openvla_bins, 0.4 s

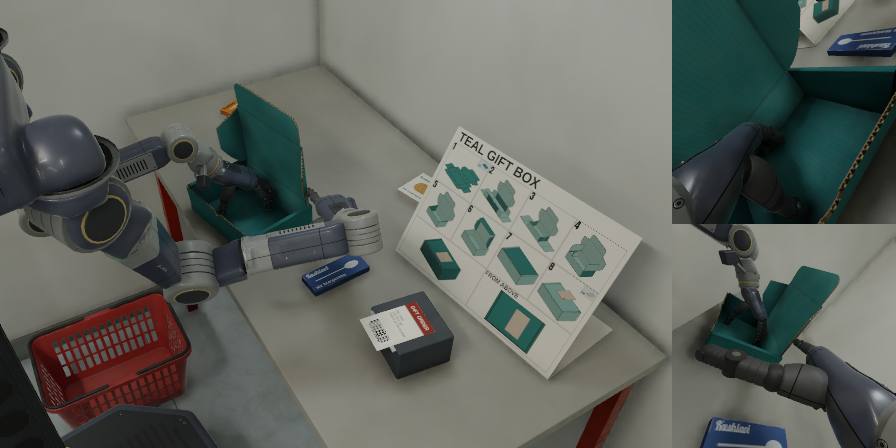R -23 18 1318, -11 47 88, -27 -86 43, 63, tips 117 12 63, 26 140 101, 5 40 64, -9 38 58, -21 37 55. L -210 -31 1492, 2 74 67, -95 23 -22, 93, tips 15 7 124, 21 -99 125, 4 -103 125, -12 -99 122, -28 -99 105. Base. Camera 1774, 0 -75 -66

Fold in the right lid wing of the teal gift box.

108 125 131 129 139 139 170 128 128 128 129 130 125 128 128 128 128 128 128 128 128 128 128 128 128 128 128 128 206 128 127 128 128 128 128 128 130 128 128 128 128 128 128 128 128 128 128
